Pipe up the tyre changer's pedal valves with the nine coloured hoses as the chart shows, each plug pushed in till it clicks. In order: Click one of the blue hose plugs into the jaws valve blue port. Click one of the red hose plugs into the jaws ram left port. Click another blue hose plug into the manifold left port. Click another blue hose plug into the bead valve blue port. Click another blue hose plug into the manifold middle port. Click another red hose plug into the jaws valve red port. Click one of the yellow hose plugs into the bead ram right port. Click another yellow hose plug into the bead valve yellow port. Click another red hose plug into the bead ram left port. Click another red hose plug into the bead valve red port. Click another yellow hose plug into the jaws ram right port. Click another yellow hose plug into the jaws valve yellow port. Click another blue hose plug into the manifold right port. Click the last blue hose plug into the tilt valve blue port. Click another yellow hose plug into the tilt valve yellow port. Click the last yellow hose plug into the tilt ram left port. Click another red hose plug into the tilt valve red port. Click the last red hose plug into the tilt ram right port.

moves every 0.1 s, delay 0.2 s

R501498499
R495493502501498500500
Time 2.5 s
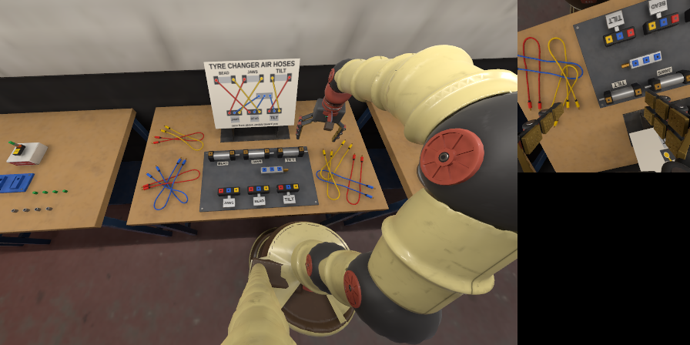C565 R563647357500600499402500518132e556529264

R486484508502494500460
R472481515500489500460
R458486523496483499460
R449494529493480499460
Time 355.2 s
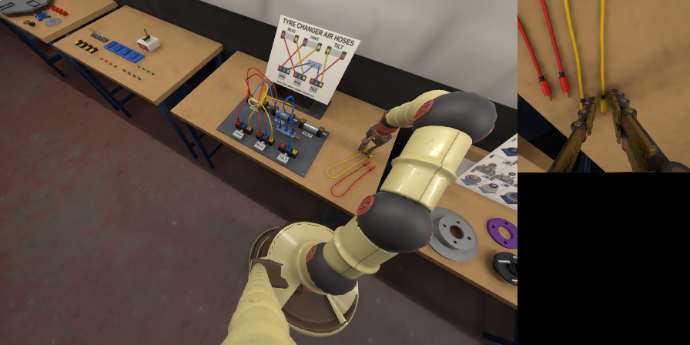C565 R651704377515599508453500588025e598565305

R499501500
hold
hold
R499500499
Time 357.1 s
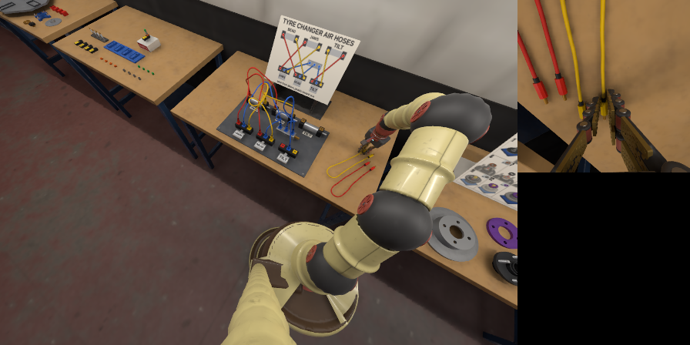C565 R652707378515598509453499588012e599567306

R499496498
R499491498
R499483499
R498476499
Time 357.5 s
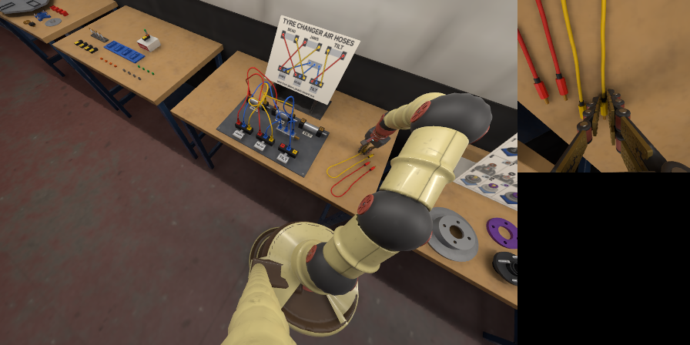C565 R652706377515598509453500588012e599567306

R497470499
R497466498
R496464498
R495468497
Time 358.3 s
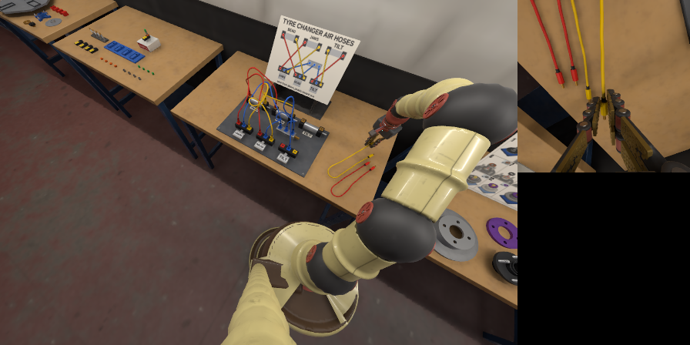C565 R651687377516598509453500588012e594556300

hold
R499497498
R497488499500499499500
R494473500500497497500
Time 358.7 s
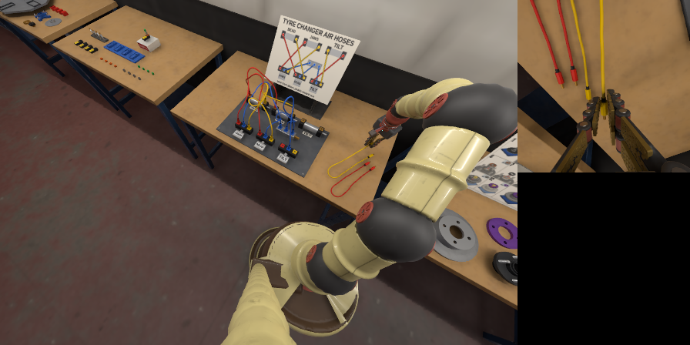C565 R650687376515598509453500588012e594556299

R487456501498489493500
R479446501494479488500
R473444502489472484500
R471447503485469481500
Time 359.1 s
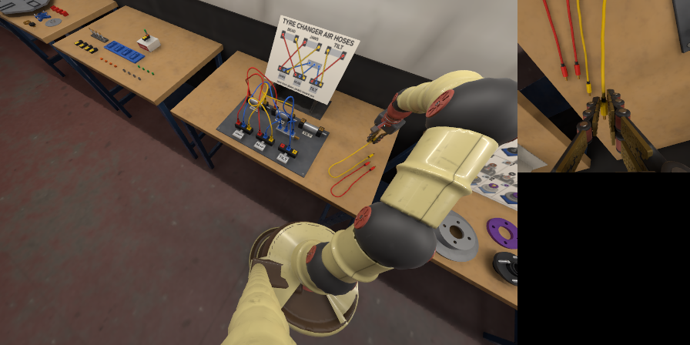C565 R647676377521597509444504583012e589551296

R469454502482468480500
R467461499480468479500
R464469495479468479500
R460478490478469480500
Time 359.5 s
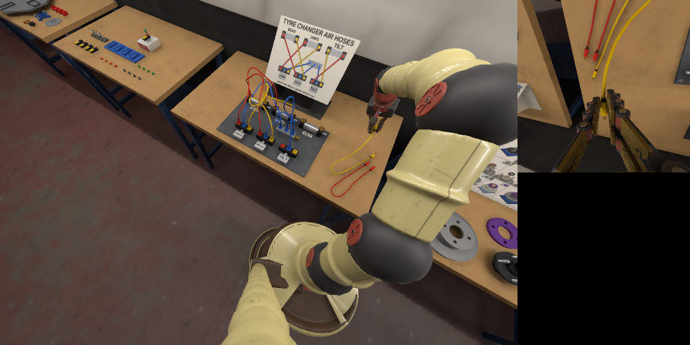C565 R636656378542590504420535549012e576542290

R456487487478469480500
R455493485477470480500
R456497484477470480500
R457498485478470480500
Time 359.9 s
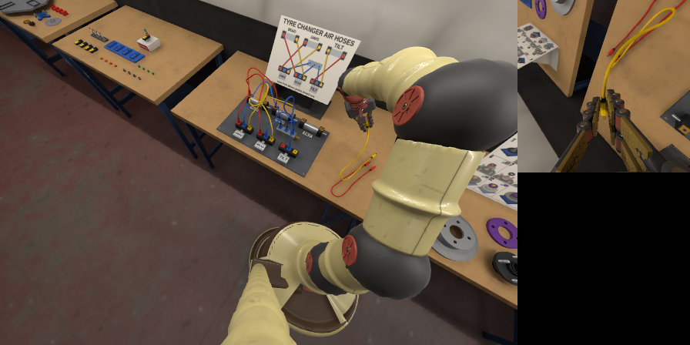C565 R620649374565576503424565498012e563538286

R458499484479470480500
R459498485480471479500
R460498485481471479500
R461500486482471479500
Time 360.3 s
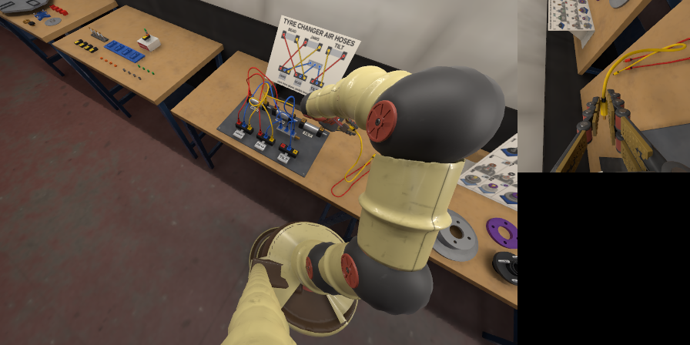C565 R603648368581557514456575450012e553537282

R461501486483471478500
R460503487484471478500
R460507489485471478500
R461511491485471478500
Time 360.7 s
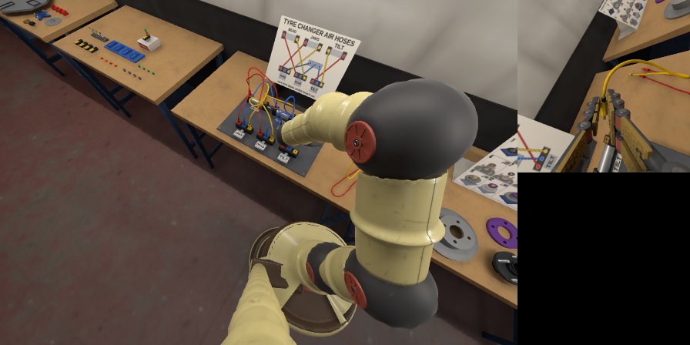C565 R587648363585537537505565424012e545538278

R461515492486471477500
R461518493486470477500
R460521493487470478500
R460524494488471479500
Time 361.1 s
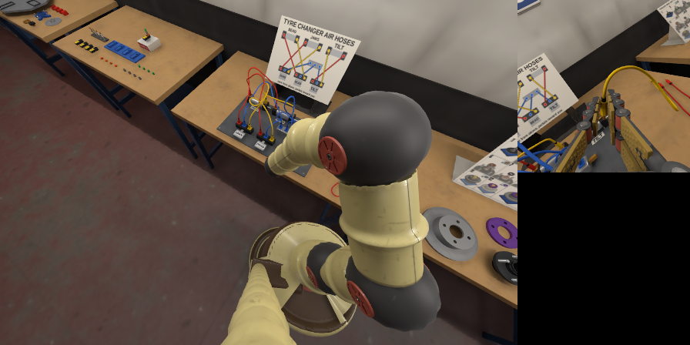C565 R570653361574522564553540425012e538541278

R464528497490474481500
R472533501491480485500
R482534505493487490500
R492531507495494495500
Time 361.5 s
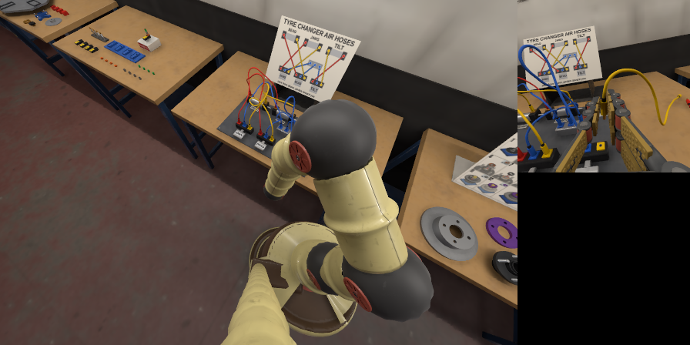C565 R555663359550516585585509448012e530548283

R499522506497498498500
R502510502
hold
hold
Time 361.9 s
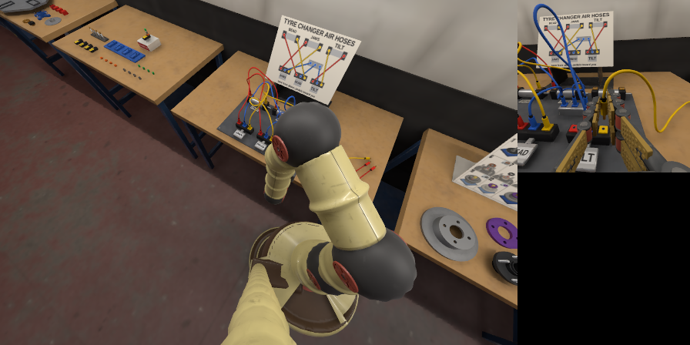C565 R551675362544518588589500455012e525558292

hold
hold
hold
R502498499
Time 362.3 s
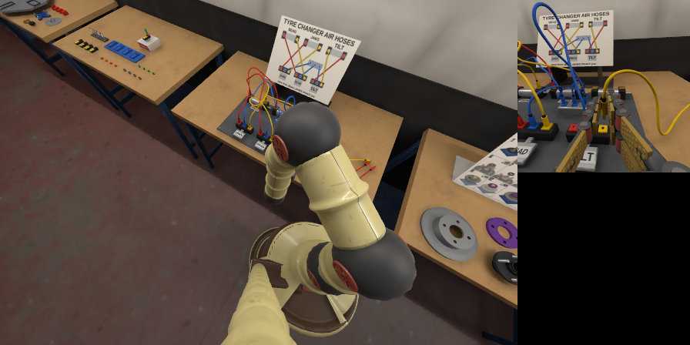C565 R551675362544518588589500455012e525558293

R502498499
R502498499
hold
hold
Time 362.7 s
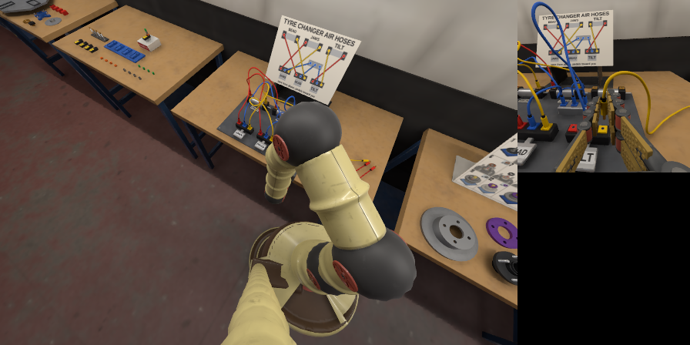C565 R551675362544518588589500455012e526558293

hold
hold
hold
R499511501
R498524504
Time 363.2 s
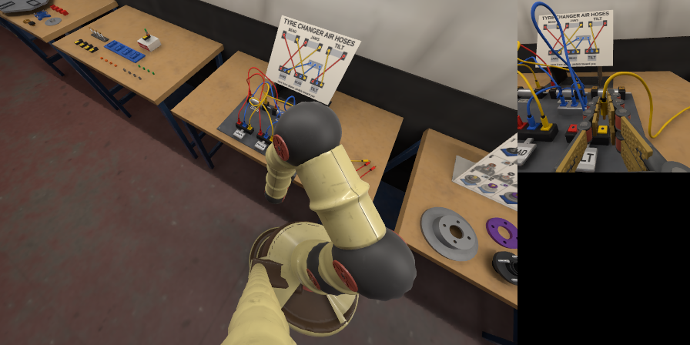C565 R552675362544518588589500455012e526558293

R499529507
R501523507
R505515508
R507509508
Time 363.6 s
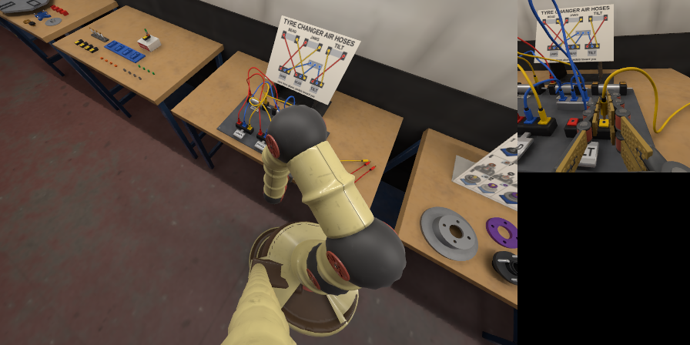C565 R551683364545518588589500455012e523566299

R507505509
R506503509
R504501506
R502500503
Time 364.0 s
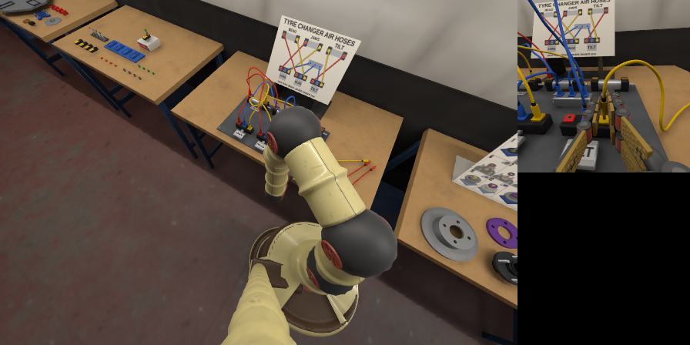C565 R553688367544518588589500455012e524571304

hold
hold
hold
hold
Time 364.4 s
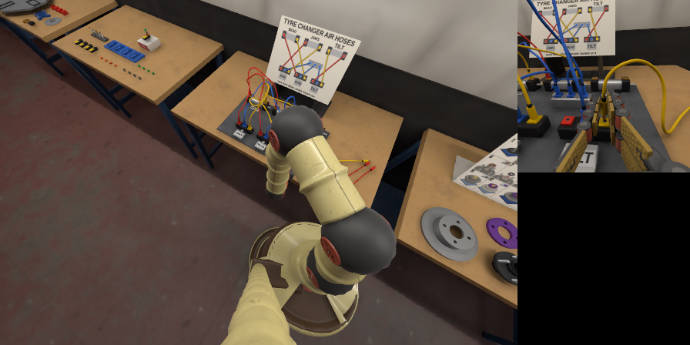C565 R554689370544518588589500455012e525572305

hold
R501498498
hold
hold
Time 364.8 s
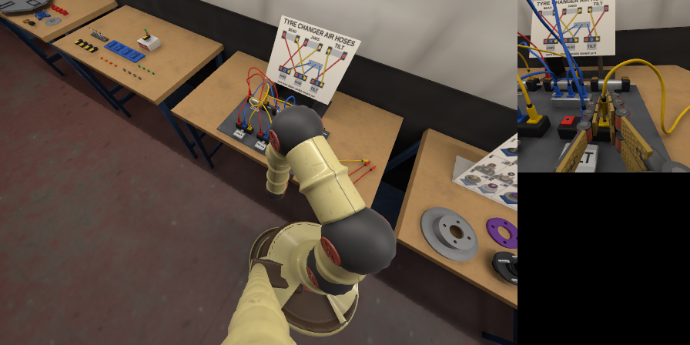C565 R554689370544518588589500455012e525572305

hold
hold
hold
hold
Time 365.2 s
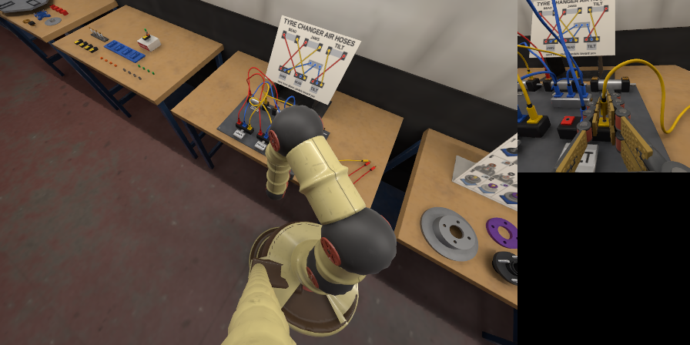C565 R554689369544518588589500455012e525572305

hold
R501500499
R501502499
R501503499
R501502499
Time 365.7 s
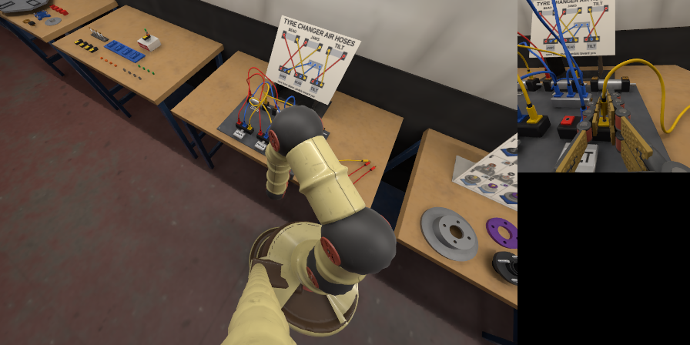C565 R554689369544518588589500455012e525572305

R500501499
R501502499
hold
R501500500
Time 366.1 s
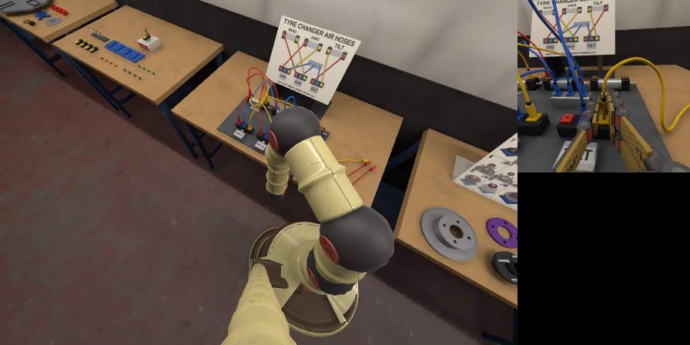C565 R554690369544518588589500455012e525573306

hold
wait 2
R501503499
R501508499
R501511499
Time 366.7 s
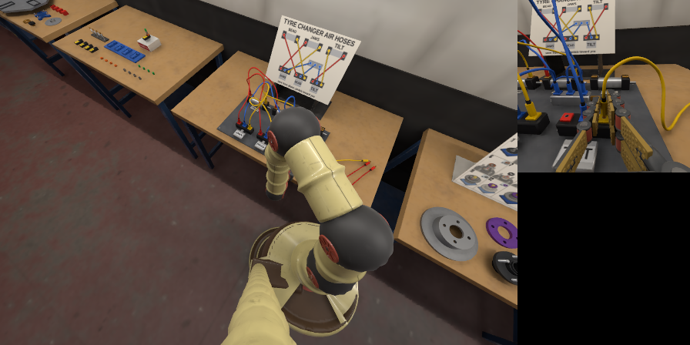C565 R554691369544518588589500455012e524574307

R501511499
R501509499
hold
hold
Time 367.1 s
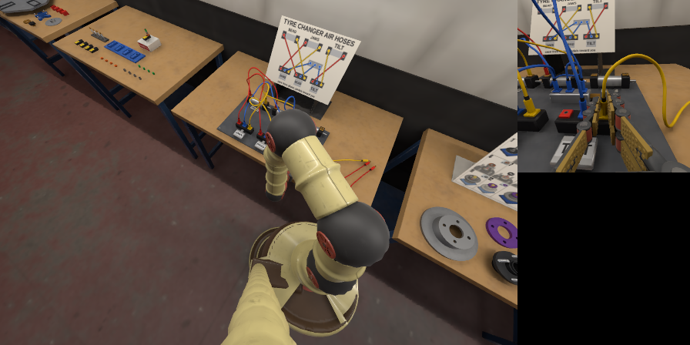C565 R554693370544517588589500455012e523578309

R501503499
R501500499
R501499499
R501498498
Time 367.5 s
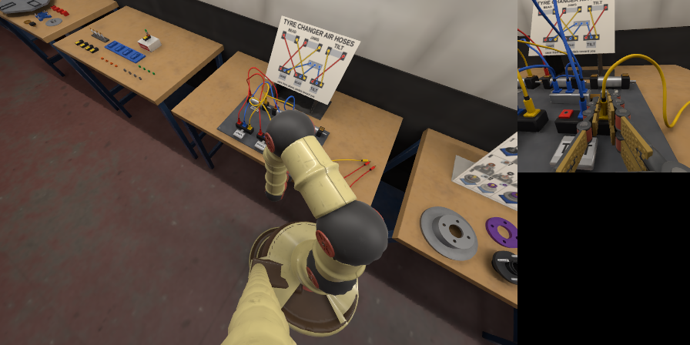C565 R553693370545516588589500455012e523578309

R501497498
hold
hold
R501498498
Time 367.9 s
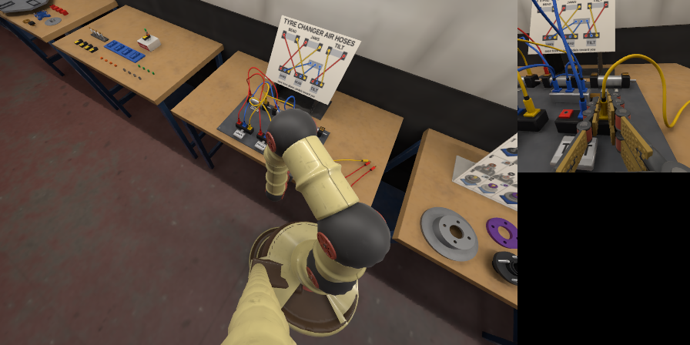C565 R553693369544518588589499455012e524576307

R501499499500500500515
R501499499500500500509
hold
hold
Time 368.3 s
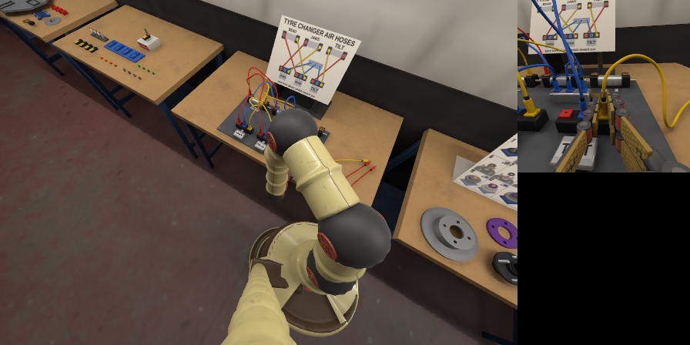C565 R554693369544518588589500455012e524576307

hold
hold
R500498498
R498497493
R495494486
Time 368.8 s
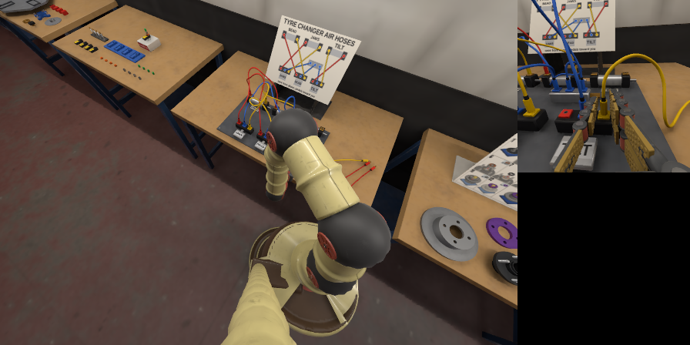C565 R554693369544518588589500455021e524576307

R490487476500499501500
R488478469500499503504
R494463469504506510500
R504452474508516518500
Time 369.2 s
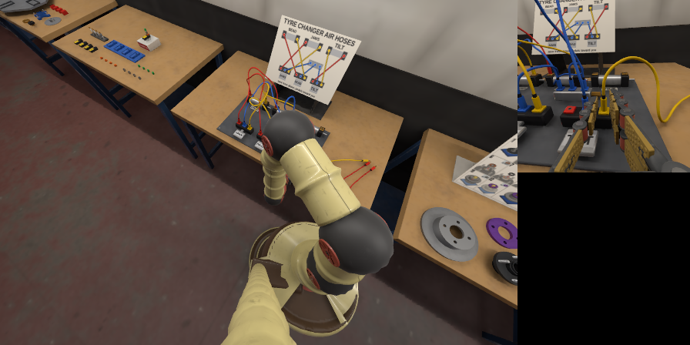C565 R551690363543519588590500456021e521574304

R517452484512524524500
R527461491514528526500
R535471497514531525500
R539478499514532524500
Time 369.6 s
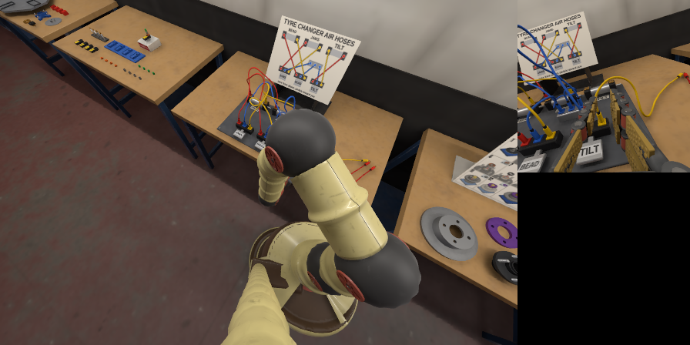C565 R552675355554521582578523442023e522557288

R541483499515532524500
R541485498516532523500
R542486498517532522500
R542486498517533522500
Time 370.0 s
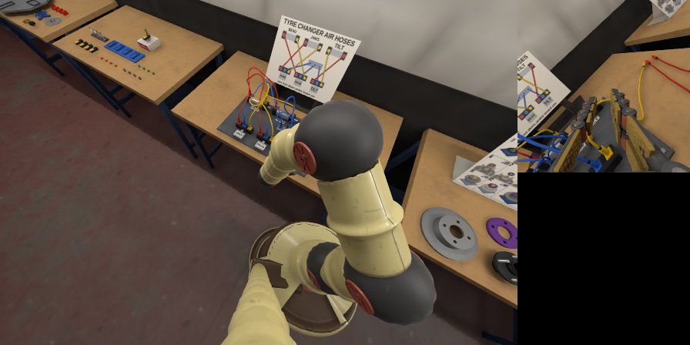C565 R568666354577531556530559425025e531547282

R542487499518533521500
R540487499519533521500
R539488499520533520500
R538488499521532520500
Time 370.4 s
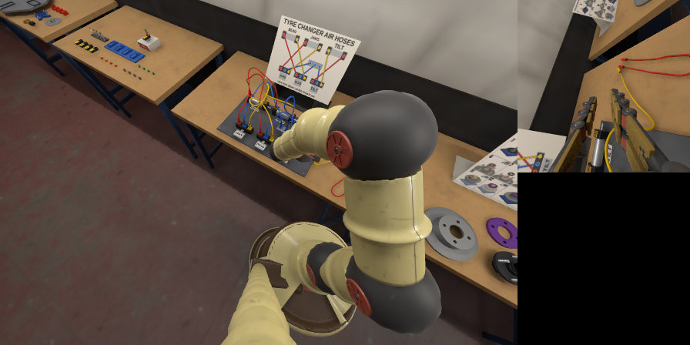C565 R582662353584543531484576437025e541542280

R538490500521532519500
R538492500522533518500
R539496502521534517500
R539501503521534516500
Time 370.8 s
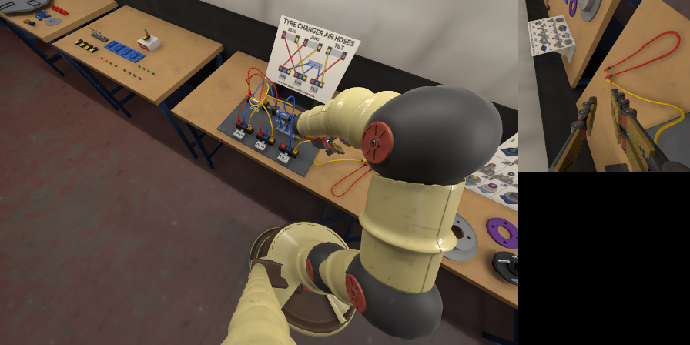C565 R599658353577563506438577483025e550538277

R540506506521534516500
R540510507521535515500
R540513509521535515500
R540515509521535514500
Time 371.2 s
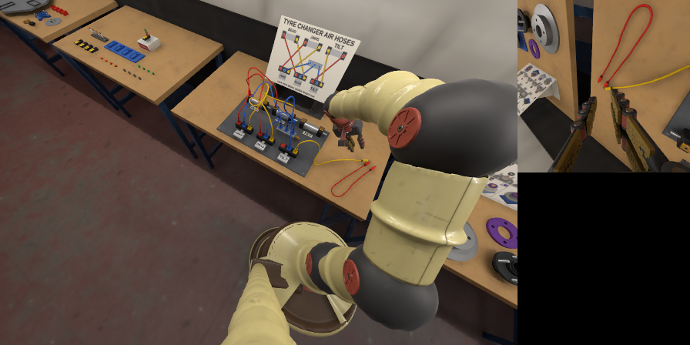C565 R615660355560580494427558537025e559538279

R540517510521535514500
R540518510521536513500
R540520510521536513500
R539522510519535512500
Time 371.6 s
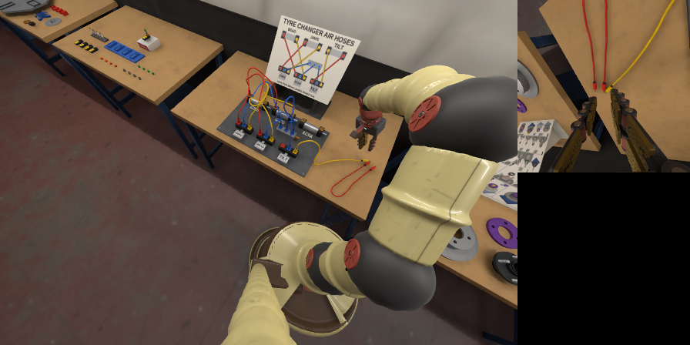C565 R630667360539592493449528582025e570541284

R533528508515529510500
R525533507510522508500
R514534504504513505500
R506528501500506503500
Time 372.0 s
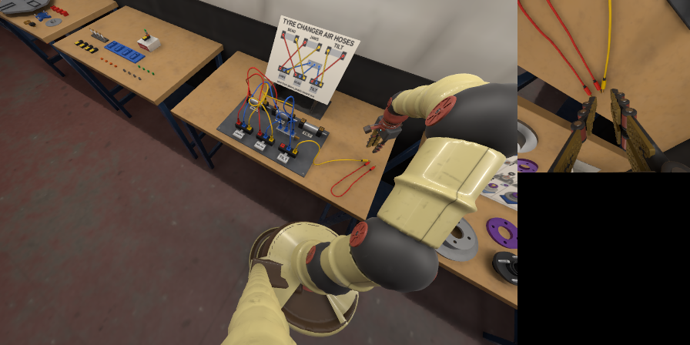C565 R644677364522598501490501599025e583548289

R500516499
hold
hold
hold
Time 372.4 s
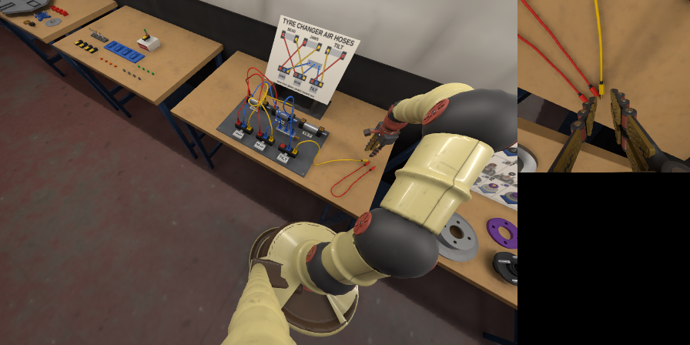C565 R647687365518598500499500600025e590554294

hold
hold
hold
R497499500
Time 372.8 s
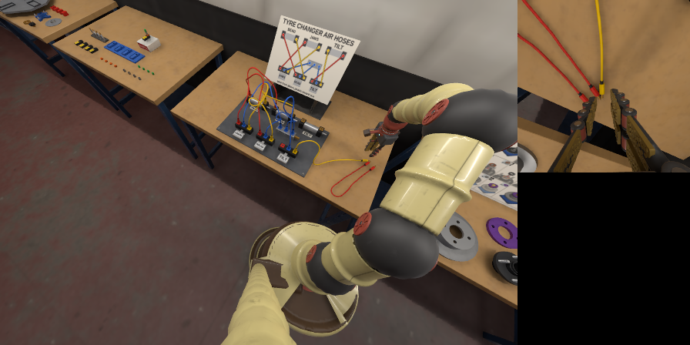C565 R647687365518598500498500600025e590554295

hold
hold
hold
R497511498500500500496
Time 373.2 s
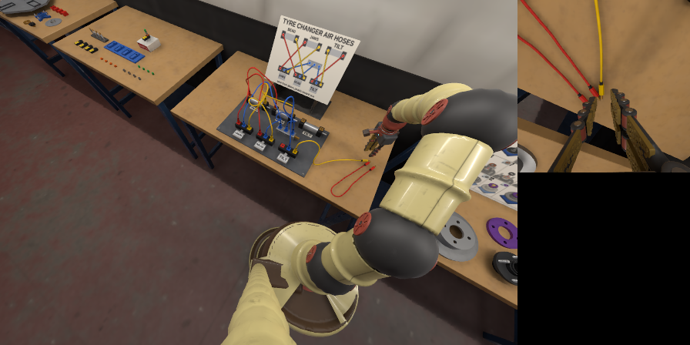C565 R647687365518598500498500600025e590554295

R495524497
R494533496
R496529497501501500506
R497525497
R498520498
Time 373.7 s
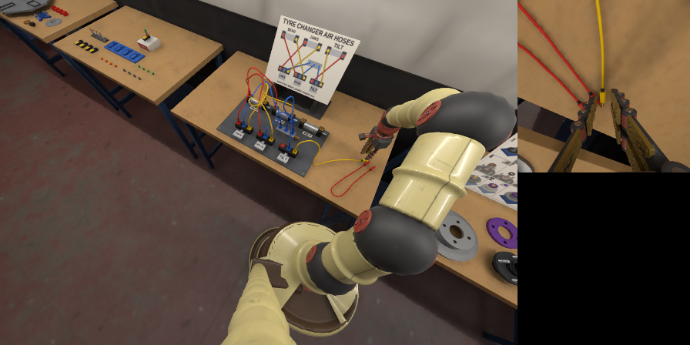C565 R646696364518598500498501600024e591558297

R499513500
R499510499
R499505499
hold
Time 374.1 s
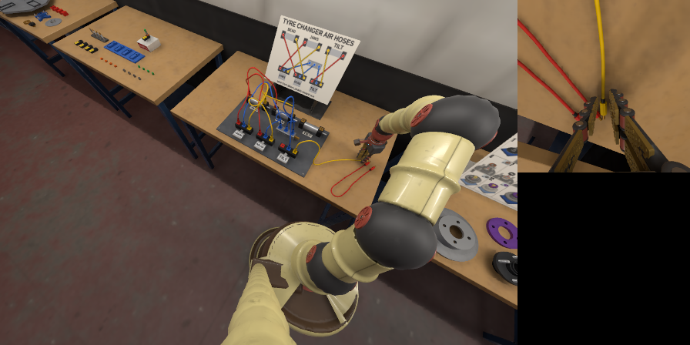C565 R645704364518598500499500600021e593563300

hold
R500500499
R500501499
R500502499
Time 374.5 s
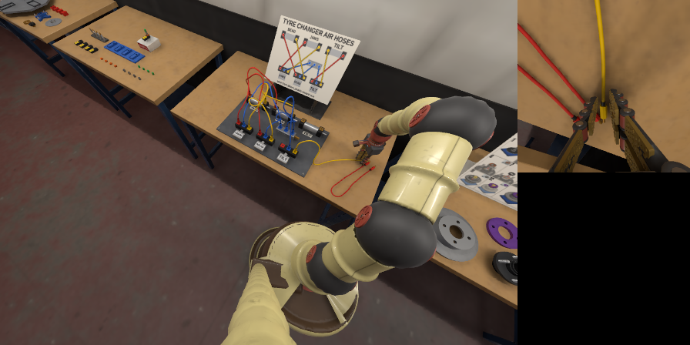C565 R645707364518598500499500600021e594563301

hold
hold
hold
R502501498
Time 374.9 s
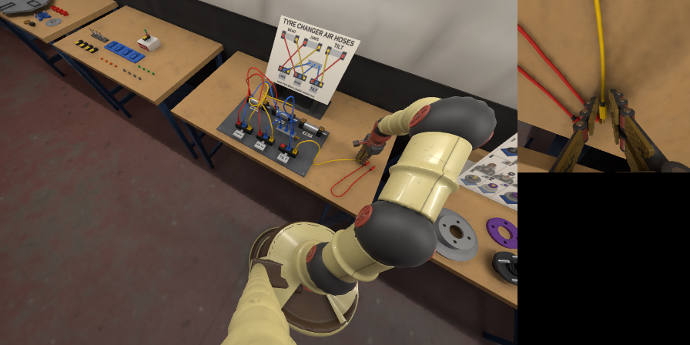C565 R646707364517598501499499600021e594564301

R504501498
R506500498
R506500498
R504500499499500499479
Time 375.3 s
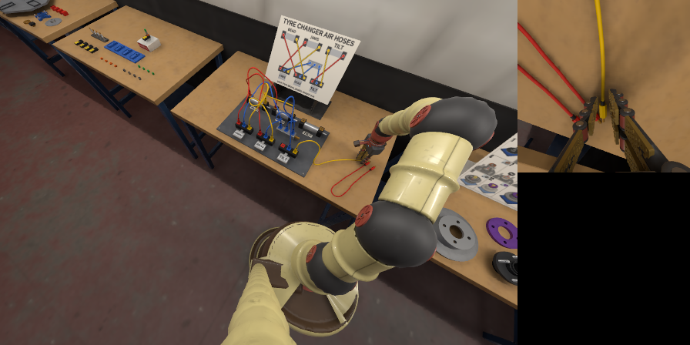C565 R646707364517599501499499600021e595564301

hold
R500500499
hold
hold
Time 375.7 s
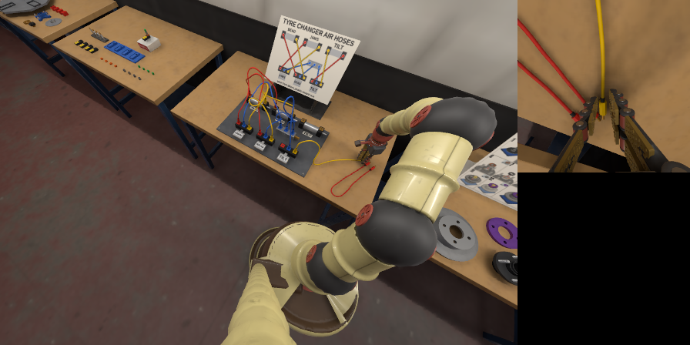C565 R648707364518598500498500600021e595564301

R499500498500500500500
hold
hold
R499498498
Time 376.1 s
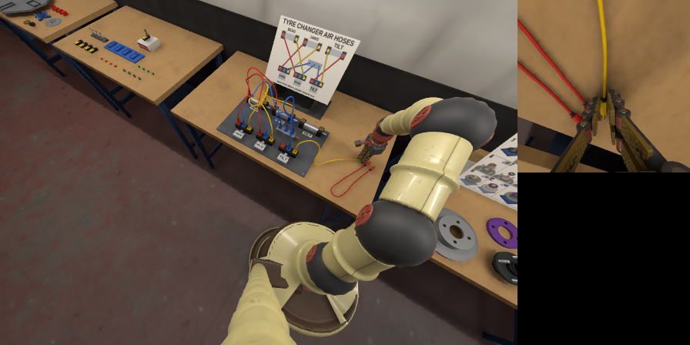C565 R648707364518598501499500600012e595564301

R499494498
R499488498
R499480499
R497472499
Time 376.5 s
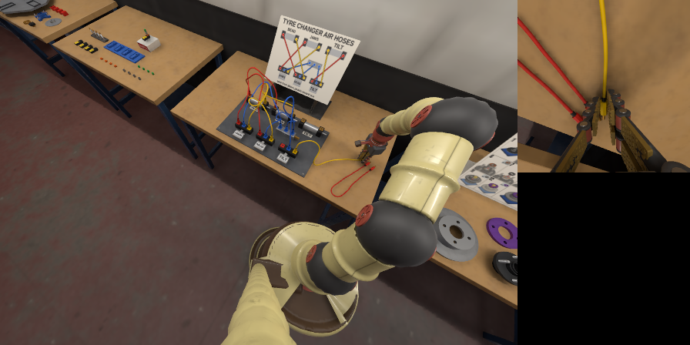C565 R647706364518598500499500600012e595564301

R495466500
R492464499
R491466499
R492474499
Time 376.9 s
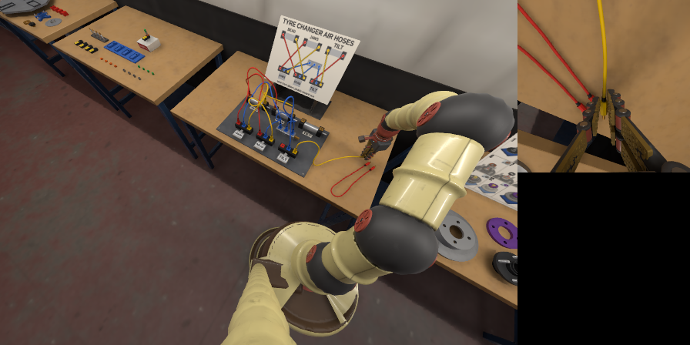C565 R646695364518598501499500600012e592559297

R495486500
hold
hold
hold
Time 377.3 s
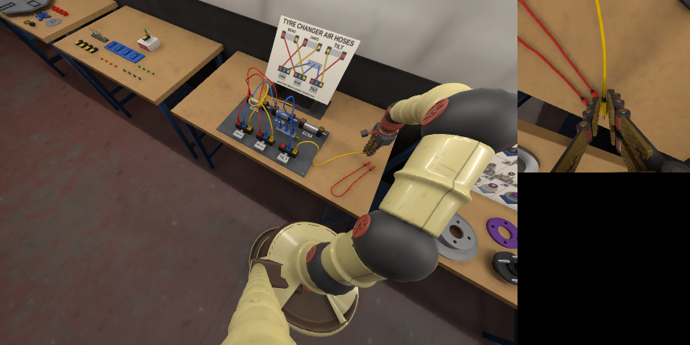C565 R644687364518598500499500600012e589553294

hold
hold
R499498498
R499498498
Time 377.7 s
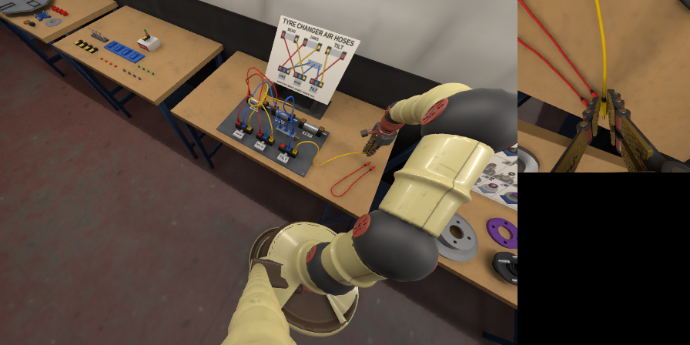C565 R644687364518598500499500600012e588553294

hold
hold
R497481501503501500500
R495463503506502500500
R492444507511506504500
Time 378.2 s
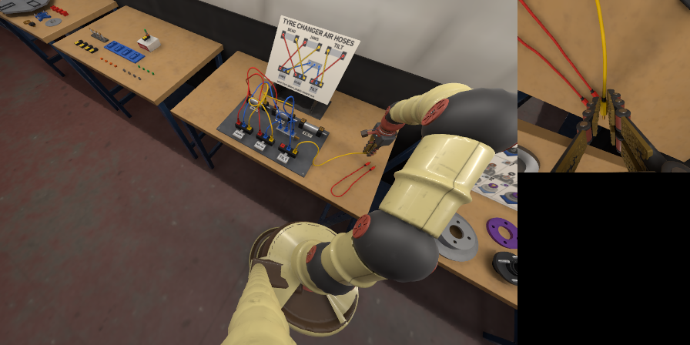C565 R644687364518598500499500600012e588553293

R488438510514510509500
R486433515518512514500
R484432518521513518500
R481432520523513520500
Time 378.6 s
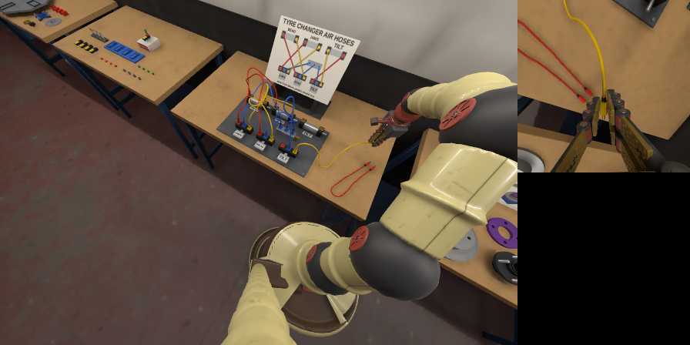C565 R641666367512598515509484598012e584544284

R477433521524511521500
R469438522524508522500
R459444524523506522500
R450451526522504523500
